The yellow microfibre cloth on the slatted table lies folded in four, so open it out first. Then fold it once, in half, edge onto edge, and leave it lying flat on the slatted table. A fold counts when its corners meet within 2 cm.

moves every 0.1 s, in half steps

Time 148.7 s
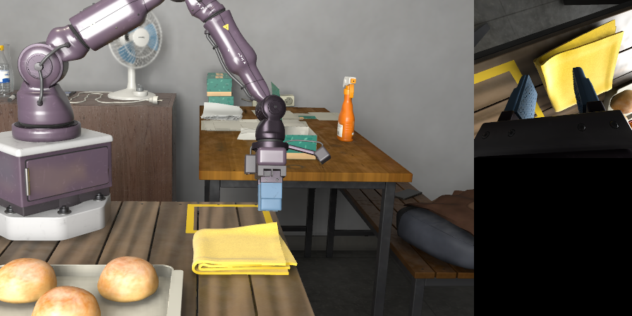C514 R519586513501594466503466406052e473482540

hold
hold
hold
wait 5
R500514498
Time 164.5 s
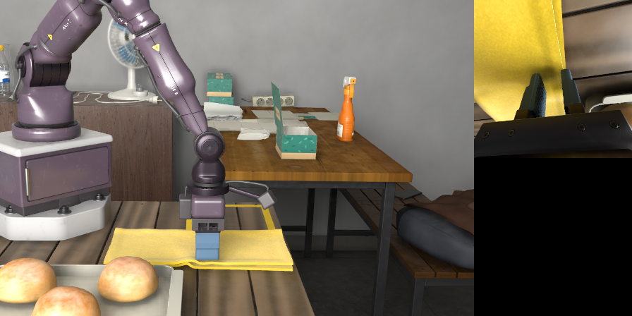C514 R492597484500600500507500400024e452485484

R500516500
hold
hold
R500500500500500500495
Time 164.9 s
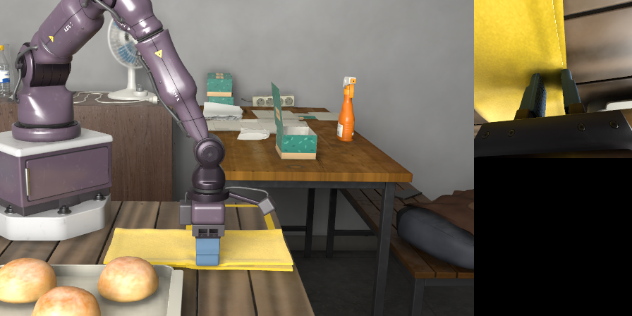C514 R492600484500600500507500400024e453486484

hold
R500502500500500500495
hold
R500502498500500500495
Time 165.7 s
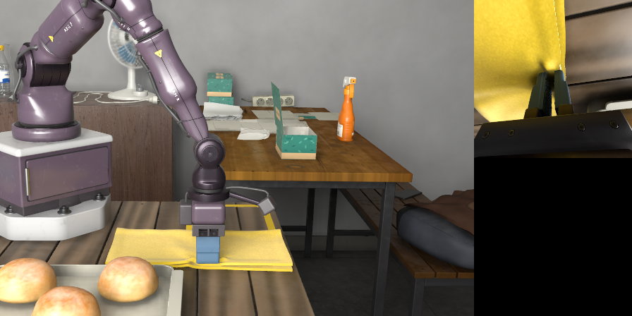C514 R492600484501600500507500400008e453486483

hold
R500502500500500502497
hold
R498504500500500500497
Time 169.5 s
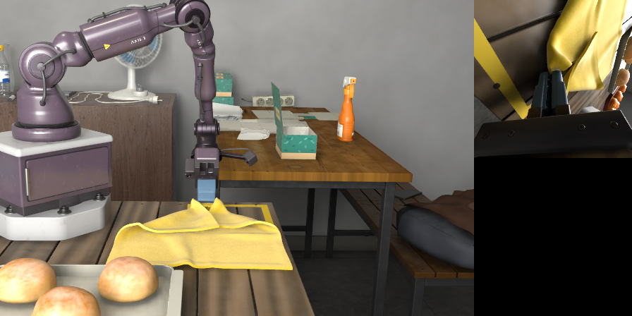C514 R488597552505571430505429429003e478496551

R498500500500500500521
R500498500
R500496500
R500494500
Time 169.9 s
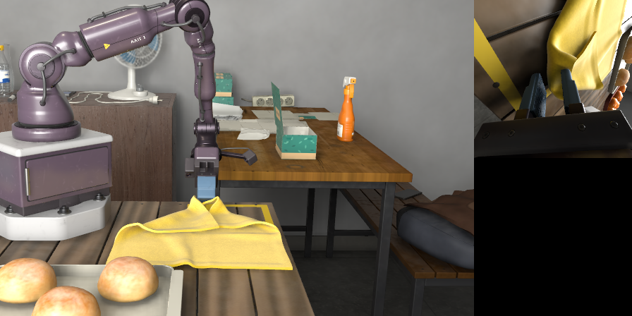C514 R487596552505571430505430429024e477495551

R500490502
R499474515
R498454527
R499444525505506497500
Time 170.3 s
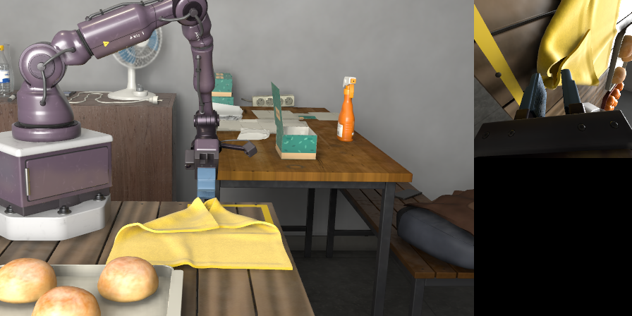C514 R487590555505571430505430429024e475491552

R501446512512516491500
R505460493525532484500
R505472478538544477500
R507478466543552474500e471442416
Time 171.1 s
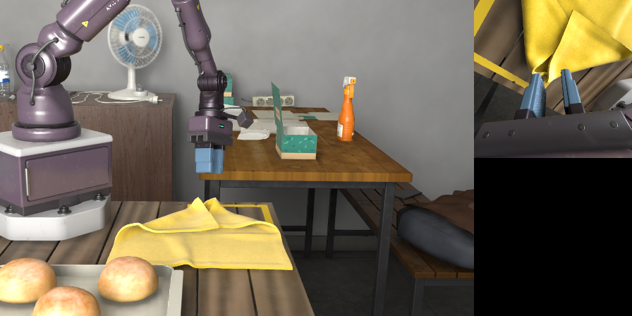C514 R489578547500595469445474421024e462469528

R504500464518570488500
R504502464512572491500
R502506463510572492500
R504508462510574492500e494500473
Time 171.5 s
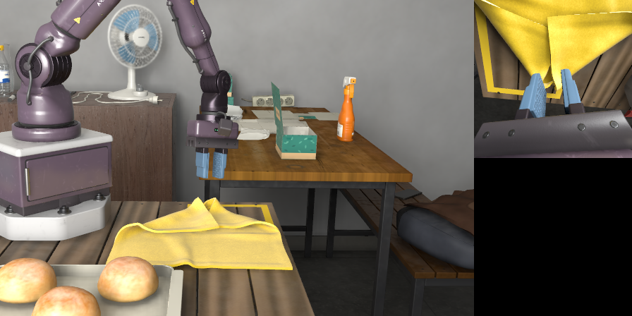C514 R490578540497598482410489457024e459467522

R502508465510574492500
R502508465510572492500
R502508463512572491500
R502508463512572491500
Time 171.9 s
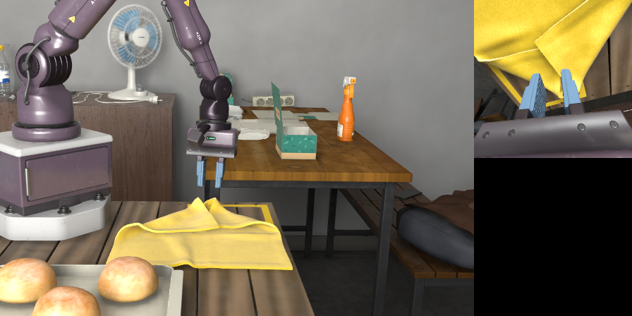C514 R490580531497600494401498517024e458467517

R503508467510570492500
R503504479507546494500
hold
R500500498
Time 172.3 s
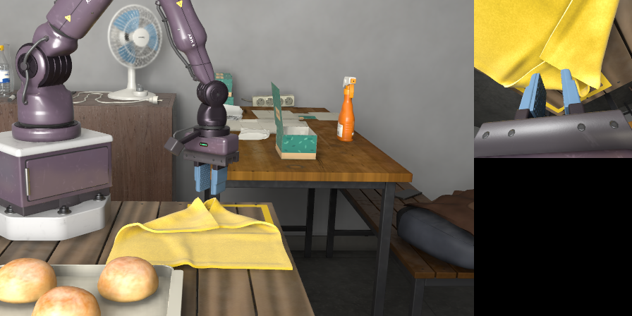C514 R491581526500600500413500549024e457467514

hold
R498504500
R496528499500496500500
R493558495500492500500e538536498
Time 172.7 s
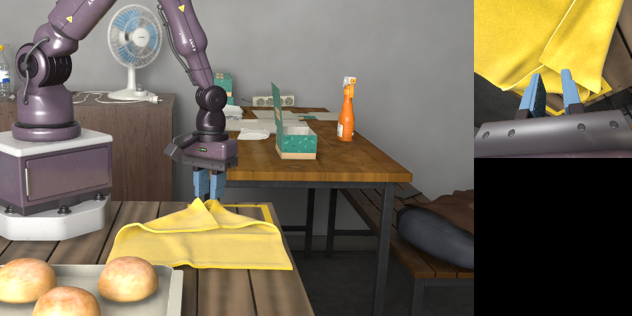C514 R490586525500600500412500547024e458468515

R493566495500490500500
R495560495500492500500
R497546497500494500500
R500532498
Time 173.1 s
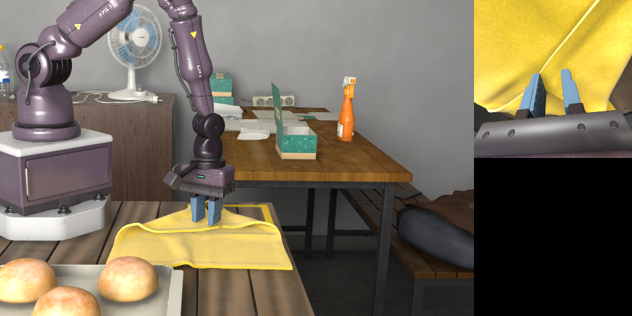C514 R489597525500600500409500542024e467477516

R500516500
hold
hold
R500500500500500500495
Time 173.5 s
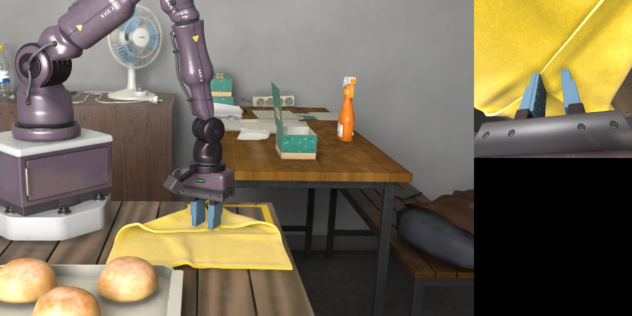C514 R489599525500600500409500542024e468478516

hold
R500500500500500500495
hold
R502500500500500500495
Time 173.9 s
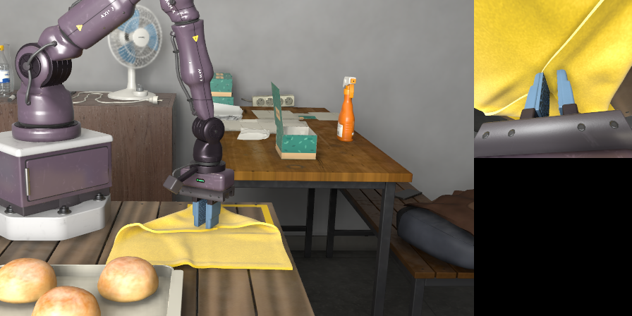C514 R489599525500600500409500542009e468478516

hold
R500502500500500500497
hold
R500500500500500500505
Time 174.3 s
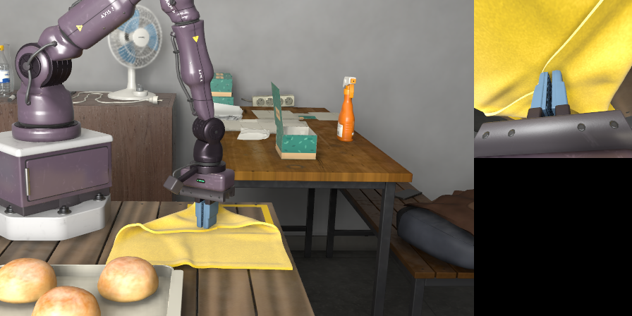C514 R489599525500600500409500542003e468479516

R500500500
hold
hold
R500502500500500500497
hold
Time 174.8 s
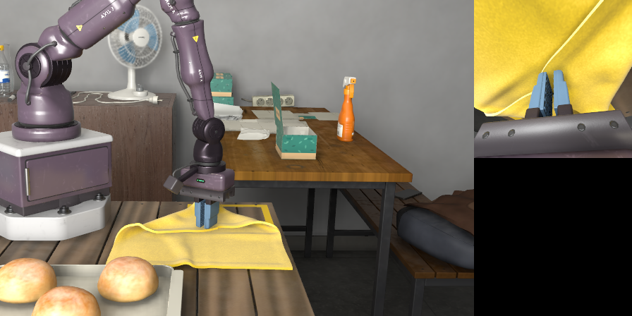C514 R489599525500600500409500542005e468479516

hold
R500500500
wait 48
R500498500
R495482503
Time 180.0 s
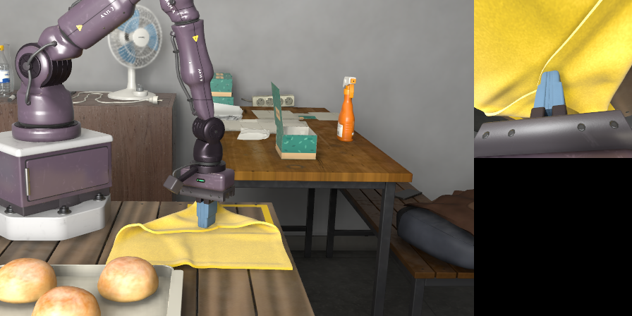C514 R489598525500600500409500542000e468478516

R487464505
R483452508
R483452508
R489470505
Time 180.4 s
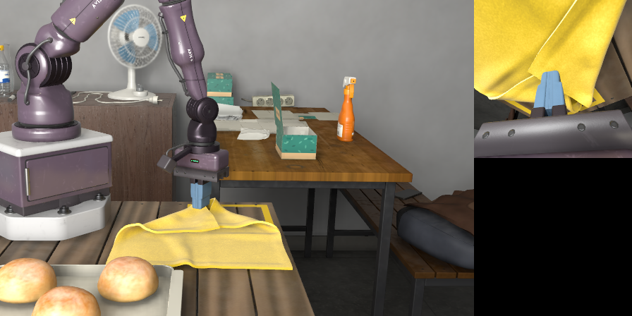C514 R486589526500600500409500542000e461471516

hold
hold
R507520496500500500519
R515540493500500500525
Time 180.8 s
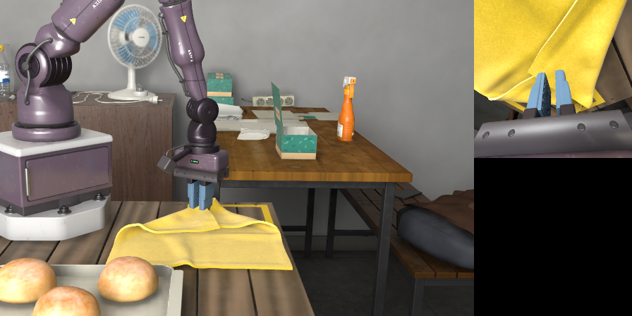C514 R486590526500600500409500542011e461471516

R513542493
R507534494
R503530497
R502526500
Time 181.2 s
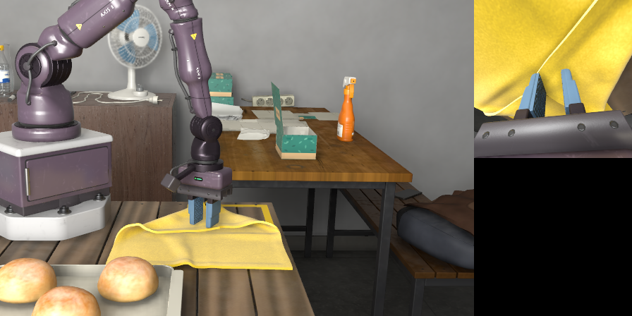C514 R488598525500600500409500542025e468477517

R502514500
hold
R500502500500500500495
hold
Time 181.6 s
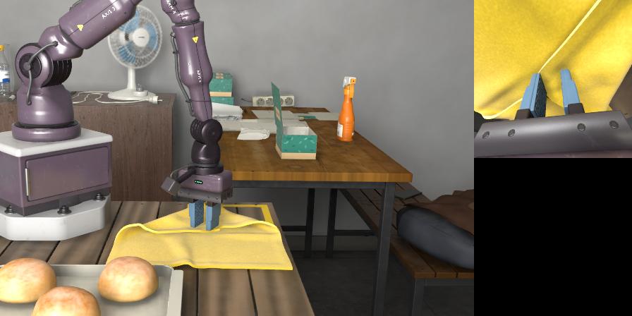C514 R488599525500600501409500542020e469479517

hold
R500502500498500500495
hold
R498502500500500500500
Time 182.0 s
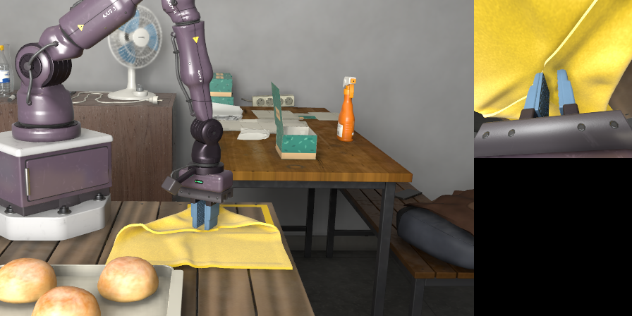C514 R489599525500600500409500542015e469479518

hold
R500502500500500500495
hold
R498502500500500500497
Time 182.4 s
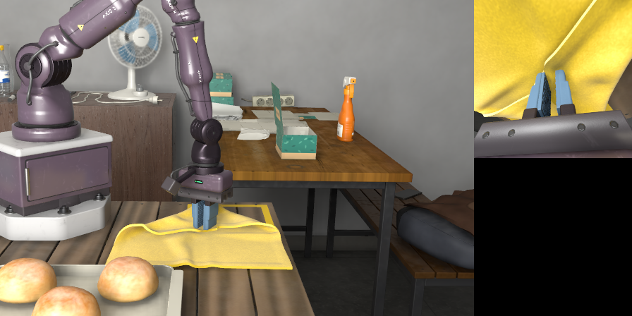C514 R489599525500600500409500542007e469479518

hold
hold
hold
R498504500500500502497
hold
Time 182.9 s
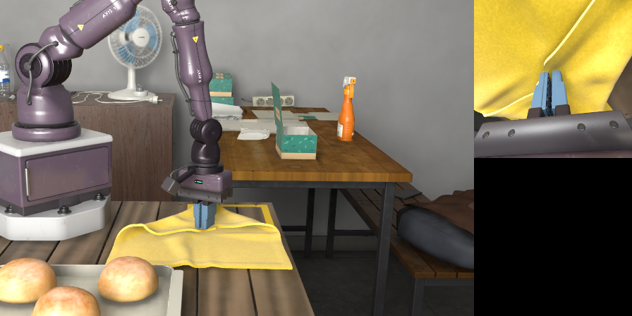C514 R488599525500600500409500542003e469479518

hold
hold
R500502500500500500497
hold
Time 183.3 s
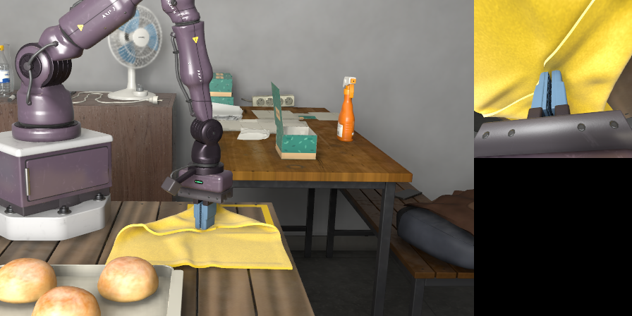C514 R489599525500600500409500542002e469479518

R494492501e493494495
R487472505500500500504e480476494
R483456508e469462497
R483450508e462460496
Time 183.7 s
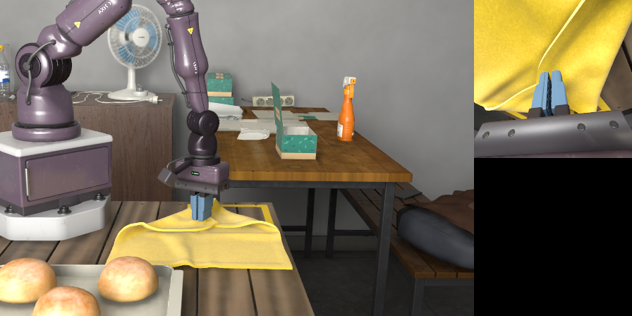C514 R486594526500600500409500542002e465474517

R487462505e470470494
R492482502e485486497
Re498498498
hold
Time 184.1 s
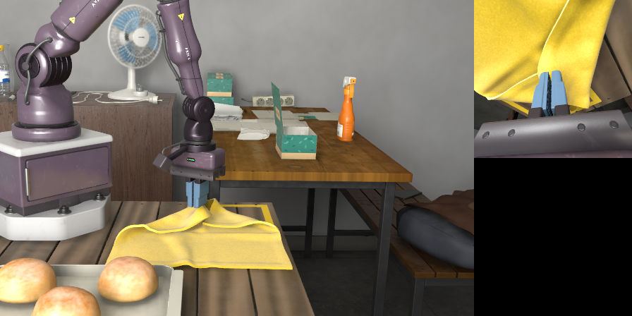C514 R485589527500600500409500542002e461470517

hold
hold
hold
hold
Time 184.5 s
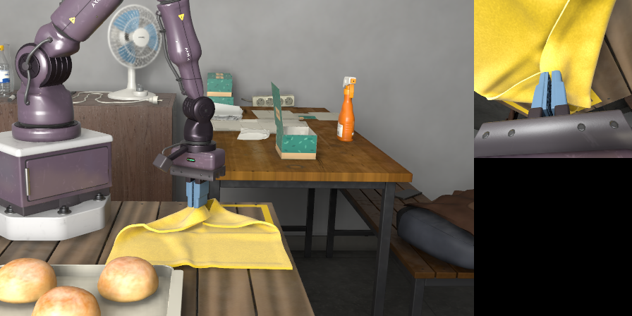C514 R485589527500600500409500542002e461470517

hold
hold
hold
hold
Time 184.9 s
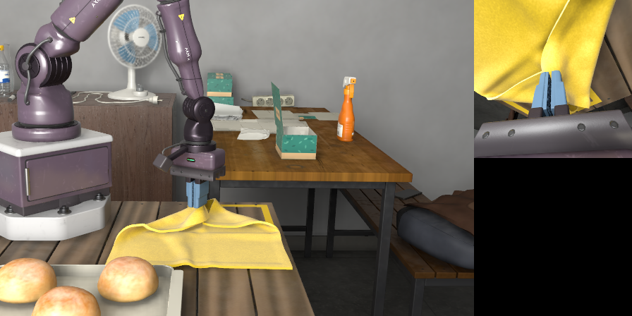C514 R485589527500600500409500542002e461470517

hold
hold
hold
hold
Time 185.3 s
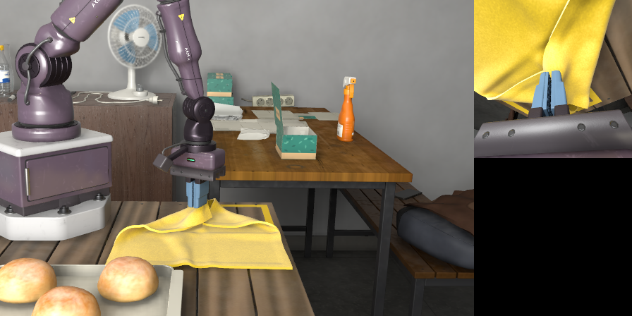C514 R485589527500600500409500542002e461470517

hold
hold
hold
hold
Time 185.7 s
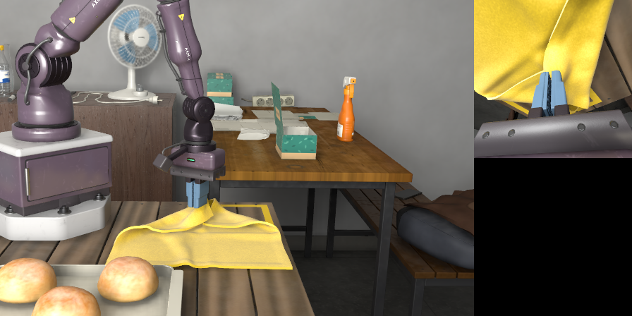C514 R485589527500600500409500542002e461470517

hold
hold
hold
hold
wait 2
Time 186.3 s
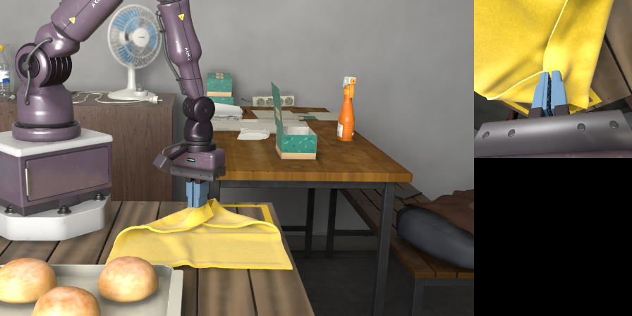C514 R485589527500600500409500542002e461470517

hold
hold
hold
hold
